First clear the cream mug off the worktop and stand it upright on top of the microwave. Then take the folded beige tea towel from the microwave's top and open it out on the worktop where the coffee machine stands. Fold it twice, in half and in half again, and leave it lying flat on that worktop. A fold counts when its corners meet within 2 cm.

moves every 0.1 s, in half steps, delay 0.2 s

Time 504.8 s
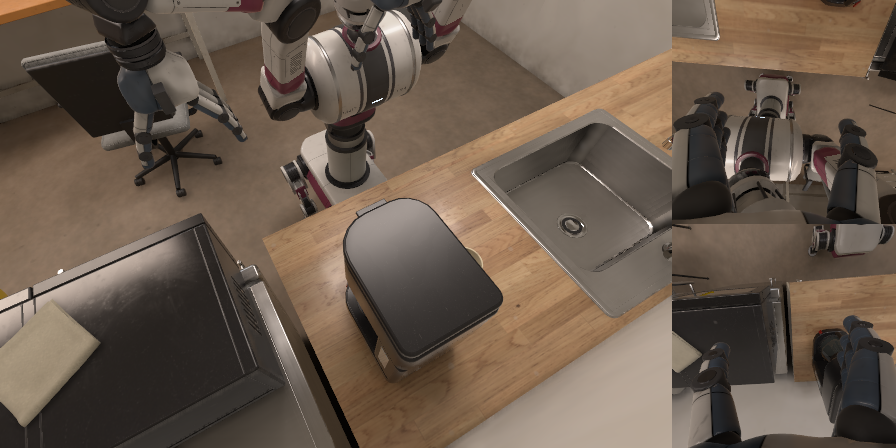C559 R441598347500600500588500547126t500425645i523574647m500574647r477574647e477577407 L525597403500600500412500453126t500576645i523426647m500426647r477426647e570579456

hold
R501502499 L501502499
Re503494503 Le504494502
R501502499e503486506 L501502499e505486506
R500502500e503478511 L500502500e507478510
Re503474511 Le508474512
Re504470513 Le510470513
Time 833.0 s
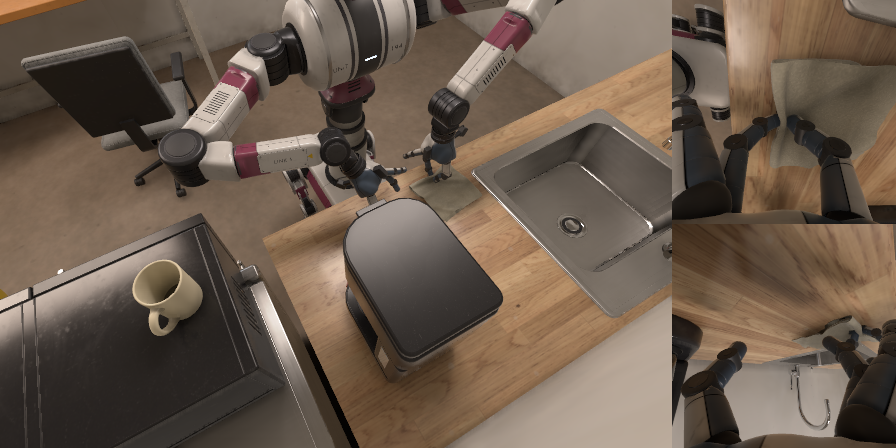C559 R531687376563576484524500597089t500446645i523602629m500553646r477600631e416637374 L565698407504600494554493416003t500512646i523402633m500491648r477398629e609591453

Lt500491497i500497497m500512494r500502502
Lt500485494i500501500m500521488r500506505
L501502499t500482492i500503503m500526485
L500488500i500504503r500506505
L500472500i500504503r500506505
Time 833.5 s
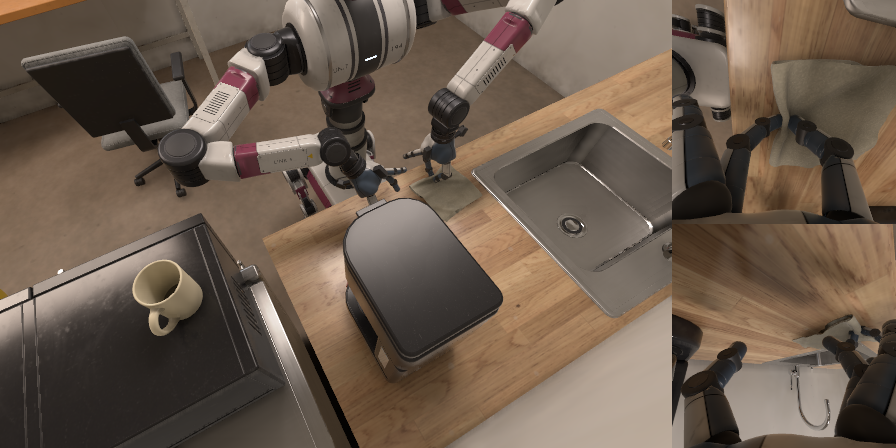C559 R531687376563576484524500597089t500446645i523602629m500553646r477600631e416637374 L565699407504600494554493416001t500512645i523403634m500494647r477399631e609592453

L500464500i500504503r500507505
L500466500i500505503r500507505
L500478500i500503502r500505504
Lr500506504
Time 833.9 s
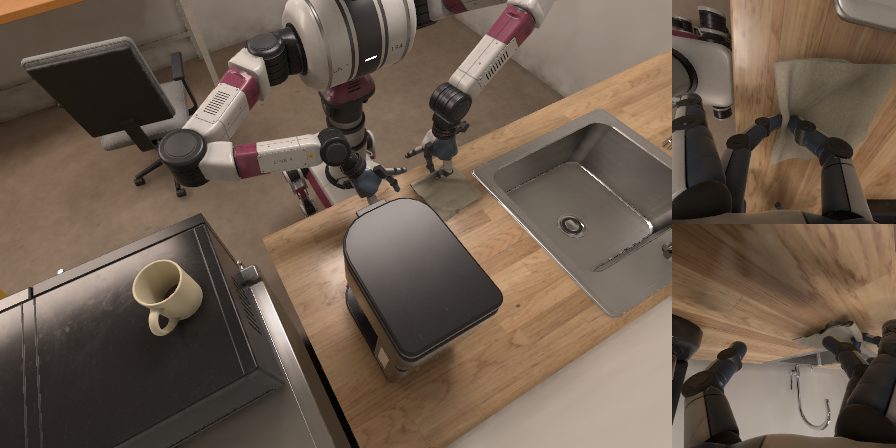C559 R531687376563576484524500597089t500446645i523602629m500553646r477600631e416637374 L565695407504600494554493416000t500512645i523408638m500494647r477405636e610589455

Li500503502r500503502
L500500500i500503501r500501500
Li500502501
Li500501501r500496497
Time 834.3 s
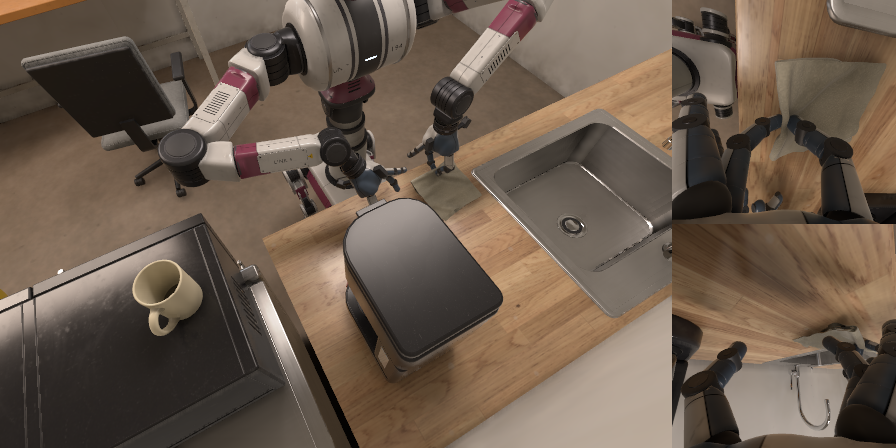C559 R531687376563576484524500597089t500446645i523602629m500553646r477600631e416637374 L565691407504600494554493416000t500512645i523411640m500494647r477415642e610588456

Li500504502
Li500503501
Li500500499
Li500501500
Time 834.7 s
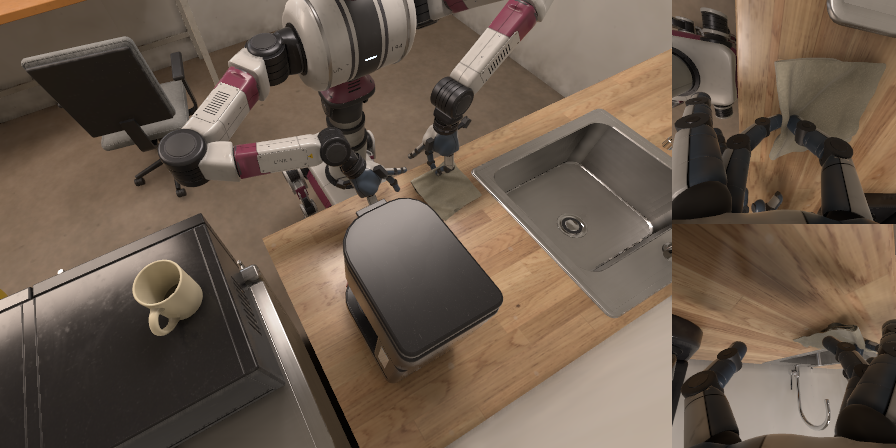C559 R531687376563576484524500597089t500446645i523602629m500553646r477600631e416637374 L565691407504600494554493416000t500512645i523416643m500494647r477416643e610588456

Li500504502
Li500506503
hold
L500498500
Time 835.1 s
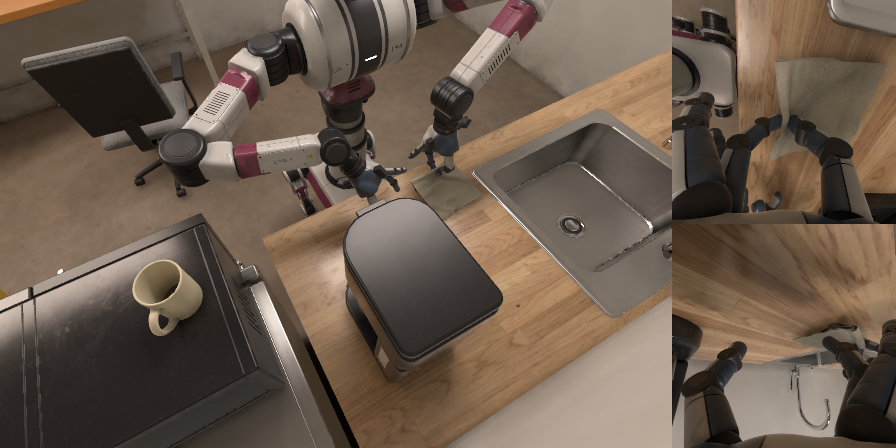C559 R531687376563576484524500597089t500446645i523602629m500553646r477600631e416637374 L565691407504600494554493416000t500512645i523418643m500494647r477416643e610588456

L501478499501502501500
L503450497506504503500
L503434497507504504500
L503430497508504506500
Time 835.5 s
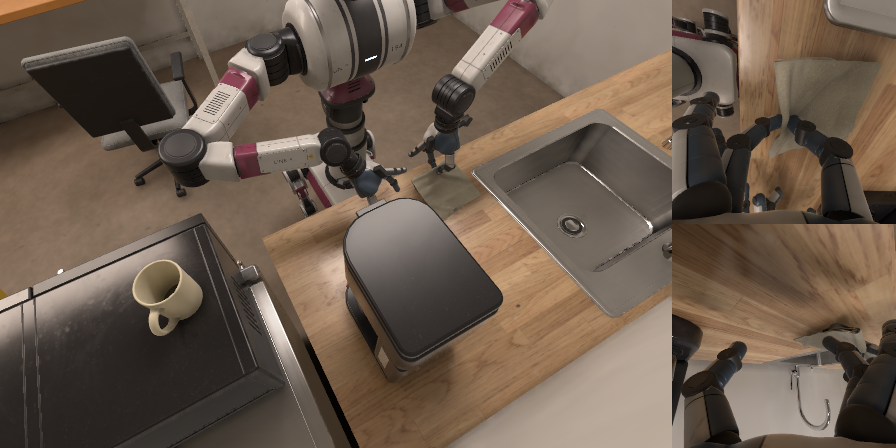C559 R531687376563576484524500597089t500446645i523602629m500553646r477600631e416637374 L565688407503600495554494416000t500512645i523422645m500494647r477417643e610587457

L500432500507502504500
L500436503506502503500
L498438507
L497440508
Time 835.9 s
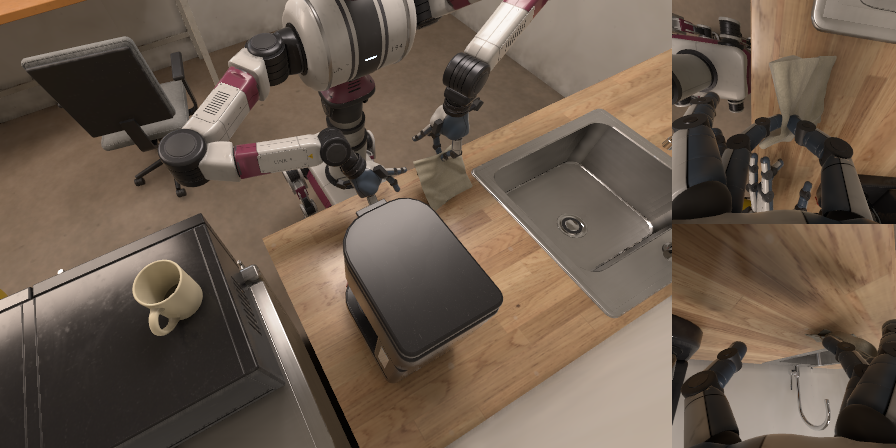C559 R531687376563576484524500597089t500446645i523602629m500553646r477600631e416637374 L565673407500600500552500414000t500512645i523422645m500494647r477417643e612584463

L494442511
L494444511
L496460507
hold
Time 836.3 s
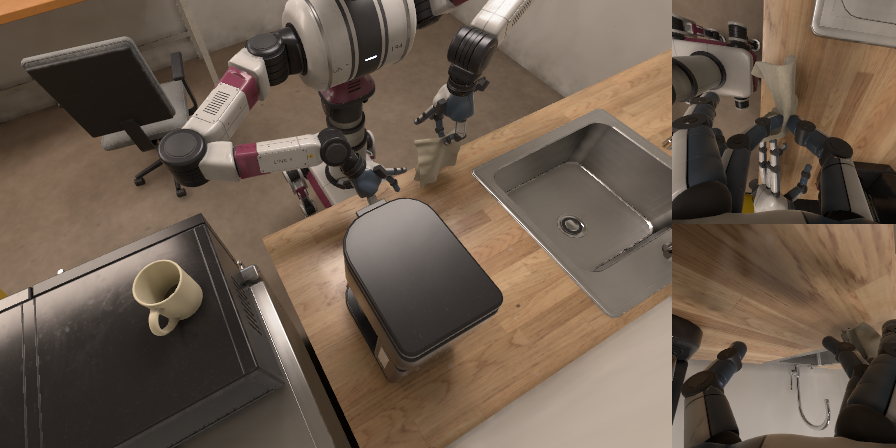C559 R531687376563576484524500597089t500446645i523602629m500553646r477600631e416637374 L564660409499600501551501414000t500511645i523422645m500494647r477417643e612579468

L500498500
hold
hold
hold
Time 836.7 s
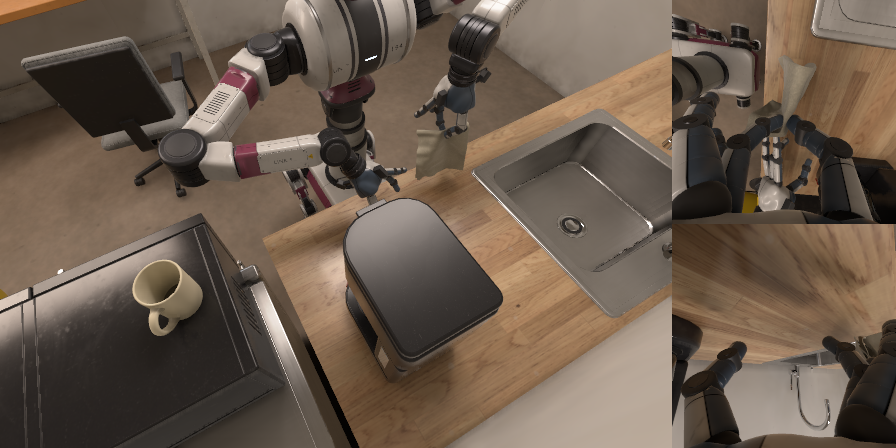C559 R531687376563576484524500597089t500446645i523602629m500553646r477600631e416637374 L564656410499600501551501414000t500511645i523422645m500494647r477417643e612578470

hold
hold
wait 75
L485504528500490500500
L470506556500480500500
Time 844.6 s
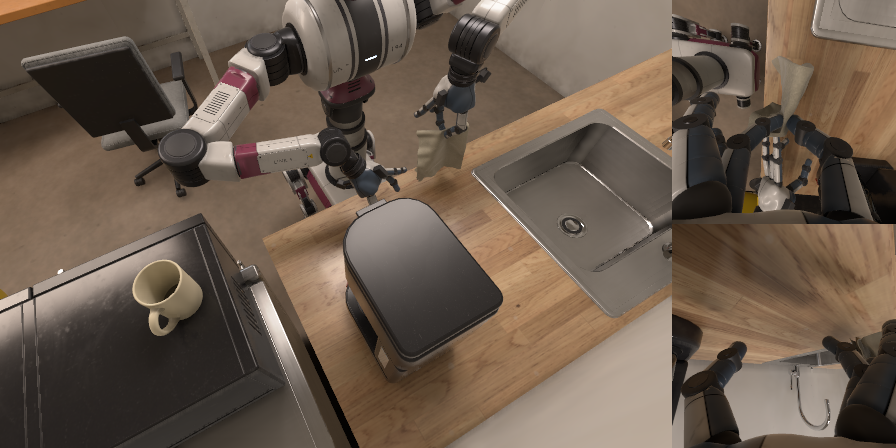C559 R531687376563576484524500597089t500446645i523602629m500553646r477600631e416637374 L564656410499600501551501414000t500511645i523422645m500494647r477417643e612578470

L463506568499478499500
L466510566499478499500
L472524554500480500500
L478540543500484500500
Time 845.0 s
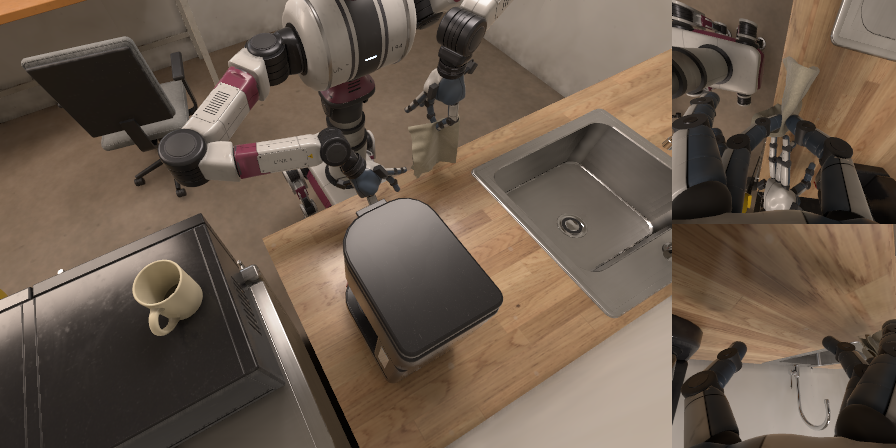C559 R531687376563576484524500597089t500446645i523602629m500553646r477600631e416637374 L559657419500600500560500420000t500511645i523422645m500494647r477417643e611574474

L485552528501488501500
L491556517501492501500
L494560511500492500500
L494560511500494500500
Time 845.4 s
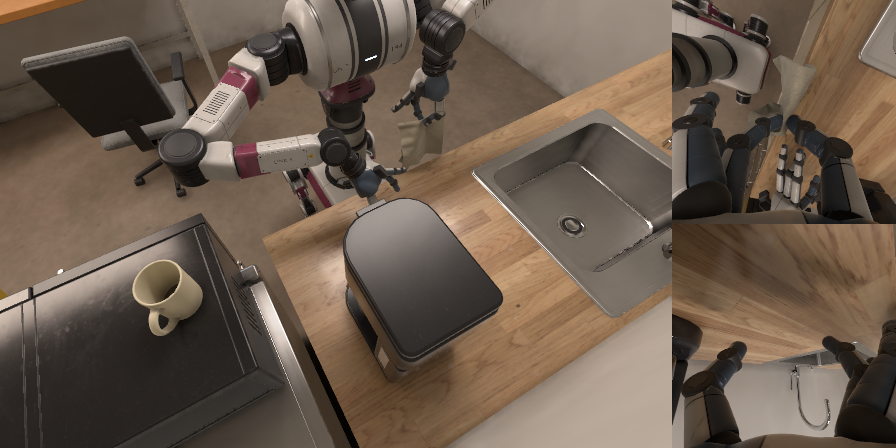C559 R531687376563576484524500597089t500446645i523602629m500553646r477600631e416637374 L554665429500600500570500429000t500511645i523422645m500494647r477417643e608571475

L500552500503496503500
L510544485505498506500
L518532469507500510500
L521522461508502512500
